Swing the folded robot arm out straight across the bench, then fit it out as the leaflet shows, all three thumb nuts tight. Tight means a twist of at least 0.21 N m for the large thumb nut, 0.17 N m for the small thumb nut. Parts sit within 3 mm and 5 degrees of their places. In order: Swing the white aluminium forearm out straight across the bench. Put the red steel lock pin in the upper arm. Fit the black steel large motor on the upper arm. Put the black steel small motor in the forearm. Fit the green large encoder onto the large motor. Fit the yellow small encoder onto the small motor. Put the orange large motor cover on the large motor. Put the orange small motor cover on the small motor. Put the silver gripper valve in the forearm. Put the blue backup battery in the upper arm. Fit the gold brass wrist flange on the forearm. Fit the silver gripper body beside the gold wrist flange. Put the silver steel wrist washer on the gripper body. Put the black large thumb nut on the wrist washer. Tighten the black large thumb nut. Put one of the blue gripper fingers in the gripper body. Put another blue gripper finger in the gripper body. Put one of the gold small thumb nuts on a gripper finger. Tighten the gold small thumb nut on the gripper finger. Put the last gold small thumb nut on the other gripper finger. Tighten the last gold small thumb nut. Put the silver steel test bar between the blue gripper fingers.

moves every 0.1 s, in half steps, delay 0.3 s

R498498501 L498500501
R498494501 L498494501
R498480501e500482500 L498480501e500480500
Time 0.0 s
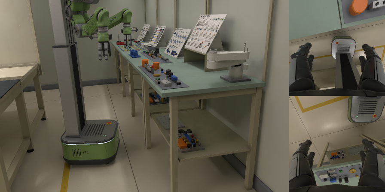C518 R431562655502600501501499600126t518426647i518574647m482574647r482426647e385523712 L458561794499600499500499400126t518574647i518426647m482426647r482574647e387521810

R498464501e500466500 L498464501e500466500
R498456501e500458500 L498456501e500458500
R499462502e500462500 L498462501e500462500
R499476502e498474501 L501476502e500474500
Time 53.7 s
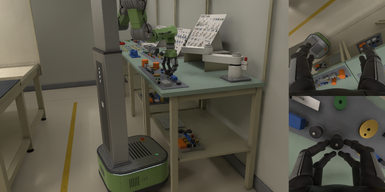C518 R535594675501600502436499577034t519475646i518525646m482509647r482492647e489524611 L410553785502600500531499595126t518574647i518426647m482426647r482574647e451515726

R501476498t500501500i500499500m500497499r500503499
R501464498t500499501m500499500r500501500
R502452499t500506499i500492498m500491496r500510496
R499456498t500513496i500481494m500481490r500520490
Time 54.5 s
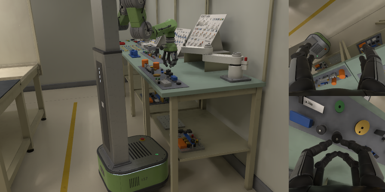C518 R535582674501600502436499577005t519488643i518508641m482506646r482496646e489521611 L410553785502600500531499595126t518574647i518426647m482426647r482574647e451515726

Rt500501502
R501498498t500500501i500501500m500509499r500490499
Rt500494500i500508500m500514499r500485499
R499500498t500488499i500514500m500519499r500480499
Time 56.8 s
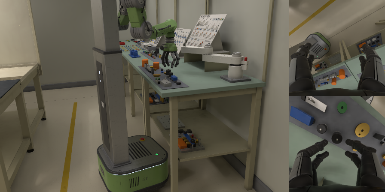C518 R535586675500600501430499571045t519470647i518530647m482531647r482469646e489522611 L410553785502600500531499595126t518574647i518426647m482426647r482574647e451515726

R501532498
R501526498
R499520498
R500510500
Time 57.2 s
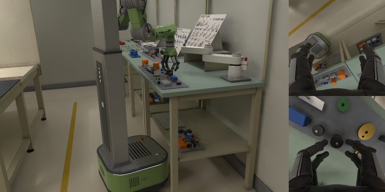C518 R535593675500600502430499571045t519470647i518530647m482531647r482469646e489524611 L410553785502600500531499595126t518574647i518426647m482426647r482574647e451515726

hold
hold
hold
Rt500505500i500495500m500495500r500505500
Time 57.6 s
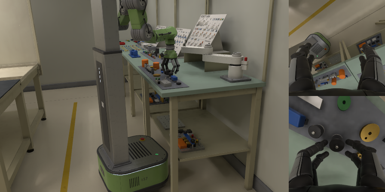C518 R535595675500600502430499571045t519470647i518530647m482531647r482469646e489524611 L410553785502600500531499595126t518574647i518426647m482426647r482574647e451515726

hold
Rt500505500i500495500m500495500
Rt500505500i500495500m500495500r500505500
Rt500505500i500495500m500495500r500504500
Rt500505500i500495500m500495500r500504500
Rt500500499i500500499m500495500r500504500
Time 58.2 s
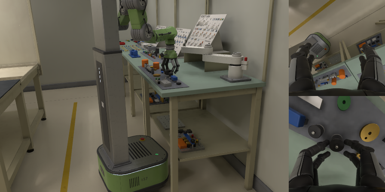C518 R535595675500600502430499571034t519475647i518525647m482525647r482474646e489524611 L410553785502600500531499595126t518574647i518426647m482426647r482574647e451515726

Ri500501500m500495500r500504501
Rm500495500r500504501
Rm500495500r500505500
Rt500499501m500495500r500506500
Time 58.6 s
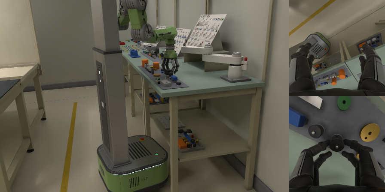C518 R535595675500600502430499571032t519476647i518524647m482519647r482479647e489524611 L410553785502600500531499595126t518574647i518426647m482426647r482574647e451515726

Rm500495500r500506500
Rm500495500r500506500
Rm500495500r500506500
Rm500494500r500506500
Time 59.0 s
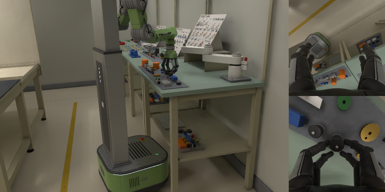C518 R535595675500600502430499571034t519475647i518525647m482514647r482485647e489524611 L410553785502600500531499595126t518574647i518426647m482426647r482574647e451515726

Rm500494500r500506500
R499498498m500494500r500506500
R499496498t500510497i500488497m500490495r500511495
R501496498t500504499i500497500m500497499r500504499
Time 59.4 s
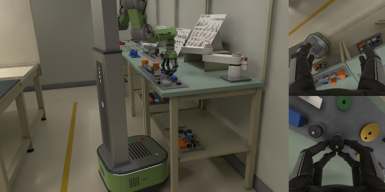C518 R535595675500600502430499571034t519475647i518525647m482508647r482491647e489524611 L410553785502600500531499595126t518574647i518426647m482426647r482574647e451515726

R501496498t500502500m500497499
R500492500t500510497i500485495m500485493r500516493
R500492500t500519493i500472488m500473484r500528484
R499494498t500524489i500465483m500466477r500534477
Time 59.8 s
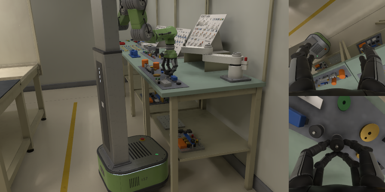C518 R535595675500600502430499571031t519477647i518524647m482506647r482493647e489524611 L410553785502600500531499595126t518574647i518426647m482426647r482574647e451515726

R499494498
R502492499t500524489m500466478r500533477
R502490499i500466484
R499492498t500523490
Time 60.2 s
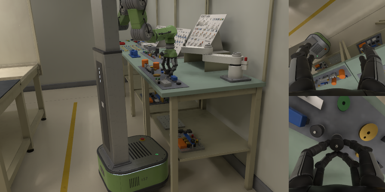C518 R535594675500600502430499571027t519479646i518522646m482505646r482495647e489524611 L410553785502600500531499595126t518574647i518426647m482426647r482574647e451515726

R499492498
hold
hold
hold
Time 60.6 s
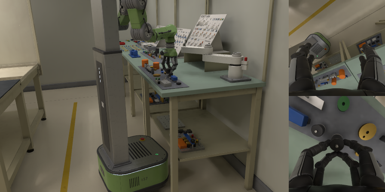C518 R535592675501600502430499571027t519479646i518522646m482505646r482495647e489523611 L410553785502600500531499595126t518574647i518426647m482426647r482574647e451515726

R500478500
R503458497
R519446493500502500500
R541446484500508500500
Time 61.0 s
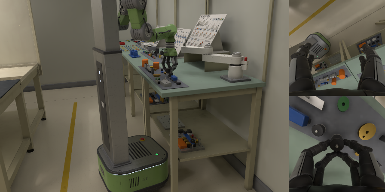C518 R535590675501600502430499571027t519479646i518522646m482505646r482495647e489523611 L410553785502600500531499595126t518574647i518426647m482426647r482574647e451515726

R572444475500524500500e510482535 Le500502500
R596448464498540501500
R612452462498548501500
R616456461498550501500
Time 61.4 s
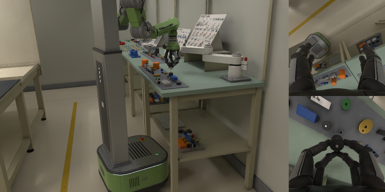C518 R543579672501600502436499577027t519479646i518522646m482505646r482495647e489520615 L410553785502600500531499595126t518574647i518426647m482426647r482574647e451515726

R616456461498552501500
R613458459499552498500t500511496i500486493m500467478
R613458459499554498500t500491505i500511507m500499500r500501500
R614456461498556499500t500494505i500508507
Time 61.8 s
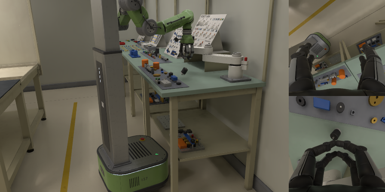C518 R567569663500600502467498594000t519493641i518503639m482505646r482495647e501518625 L410553785502600500531499595126t518574647i518426647m482426647r482574647e451515726

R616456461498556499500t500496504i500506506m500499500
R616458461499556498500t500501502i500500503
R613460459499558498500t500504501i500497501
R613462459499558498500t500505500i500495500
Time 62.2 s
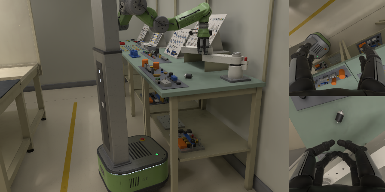C518 R592560655501600501507499600008t519487646i518511646m482506647r482493648e520514631 L410553785502600500531499595126t518574647i518426647m482426647r482574647e451515726

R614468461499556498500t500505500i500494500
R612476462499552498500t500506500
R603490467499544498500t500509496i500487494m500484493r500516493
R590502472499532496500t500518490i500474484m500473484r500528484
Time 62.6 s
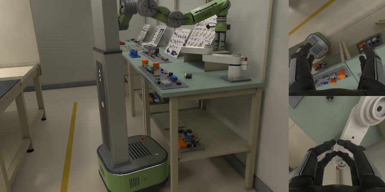C518 R617553646501600500547499588000t519492647i518507647m482506648r482493648e542507632 L410553785502600500531499595126t518574647i518426647m482426647r482574647e451515726

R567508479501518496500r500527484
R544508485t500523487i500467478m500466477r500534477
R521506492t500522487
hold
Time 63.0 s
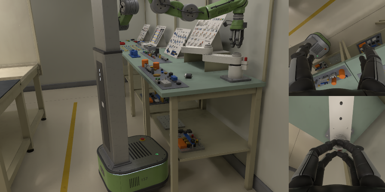C518 R636552639500600500567500574000t519495646i518505646m482505647r482495647e559500631 L411553785502600500531499595126t518574647i518426647m482426647r482574647e451515726

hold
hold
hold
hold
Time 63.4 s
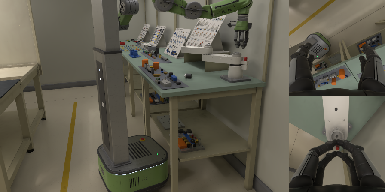C518 R639553638502600500568499574000t519495646i518505646m482505647r482495647e561499630 L410553785502600500531499595126t518574647i518426647m482426647r482574647e451515726

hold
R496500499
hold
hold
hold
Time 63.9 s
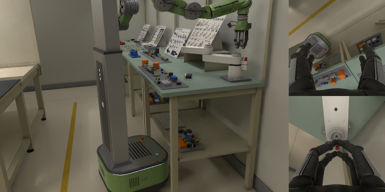C518 R639553638502600500567499574000t519495646i518505646m482505647r482495647e561499630 L410553785501600500531499595126t518574647i518426647m482426647r482574647e451515726

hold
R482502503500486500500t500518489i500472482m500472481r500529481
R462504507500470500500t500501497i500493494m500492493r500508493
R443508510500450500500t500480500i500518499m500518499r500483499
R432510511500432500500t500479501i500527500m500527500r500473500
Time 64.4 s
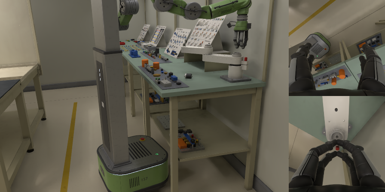C518 R639553638502600500567499575000t519495646i518505646m482505647r482495647e560500630 L410553785501600500531499595126t518574647i518426647m482426647r482574647e451515726

R427514513498420501500t500477502i500526502
R427514514499416502500
R431516513499414502500
R435518512501414502500r500498500
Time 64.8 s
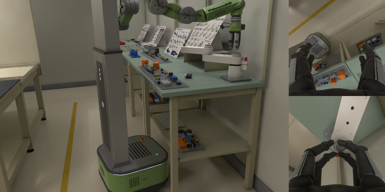C518 R627555641503600501532498595028t519477646i518521646m482521646r482479646e547507631 L410553785501600500531499595126t518574647i518426647m482426647r482574647e451515726

R437518514501412502500
R439518513501412502500
R441520513500414500500
R443522512500414500500
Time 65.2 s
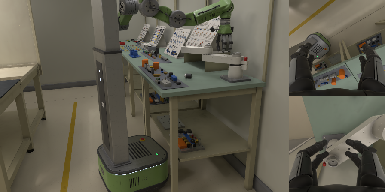C518 R612559646502600502469499595047t519468647i518531646m482532646r482468647e535510631 L410553785501600500531499595126t518574647i518426647m482426647r482574647e451515726

R445522511499414502500
R446524513499414502500
R446528513500414500500
R444530514500414500500
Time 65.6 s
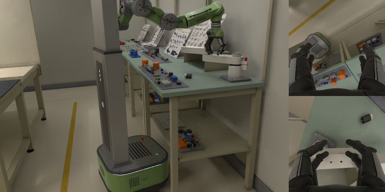C518 R599563649501600502418499558047t519468647i518531646m482532646r482468647e523512630 L410553785501600500531499595126t518574647i518426647m482426647r482574647e451515726

R444530514500414500500
R444532516501414502500
R442536516501414502500
R441540519500414500500
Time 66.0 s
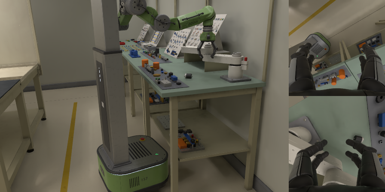C518 R586569652499600501400499498047t519468647i518531646m482532646r482468647e512514628 L410553785501600500531499595126t518574647i518426647m482426647r482574647e451515726

R439546519500416500500
R438548522502418501500
R440550521502426501500
R445546520502440499500
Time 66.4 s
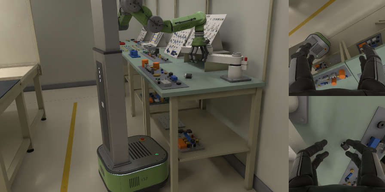C518 R573577655499600500421499439047t519468647i518531646m482532646r482468647e502515626 L410553785501600500531499595126t518574647i518426647m482426647r482574647e451515726

R457538516500464500500
R470528513
R485516506
hold
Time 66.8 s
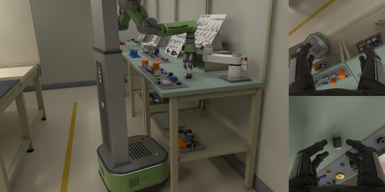C518 R561587659498600499460499408047t519468647i518531646m482532646r482468647e495517622 L410553785502600500531499595126t518574647i518426647m482426647r482574647e451515726

R499500498
hold
hold
hold
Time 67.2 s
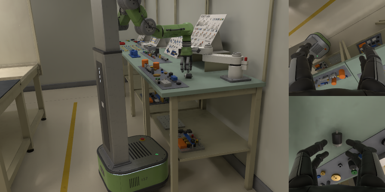C518 R558590661498600499462499407047t519468647i518531646m482532646r482468647e495518622 L410553785502600500531499595126t518574647i518426647m482426647r482574647e451515726

hold
R501500498
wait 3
R499514498500498500500e500518500
R499530498e500522500
R499536498e502516501
R500532500e502506501
